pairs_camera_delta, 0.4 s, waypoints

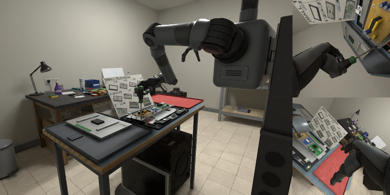R 337 -283 1191, 2 98 22, -89 -9 45, 96, tips 17 -13 122, 29 106 123, 6 107 125, -18 107 121. L -28 -23 935, -29 51 -81, 94 -2 -34, 22, tips 17 -27 123, 25 -65 125, 6 -66 124, -14 -61 121. Base. Camera 370, -1 -98 -22

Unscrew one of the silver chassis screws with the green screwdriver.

R: position x=-1 y=+0 z=+0 thumb thumb_x=+0 thumb_y=+0 thumb_z=+0 | L: position x=+2 y=-5 z=-2 rotation rx=+0.1 ry=+7.8 rz=+1.8 grip=-15 thumb thumb_x=+5 thumb_y=-34 thumb_z=-14 index index_x=-1 index_y=+19 index_z=-6 middle middle_x=+0 middle_y=+14 middle_z=-6 ring ring_x=+0 ring_y=+4 ring_z=-2 | base forward=+0 left=+0 turn_left=+0.0
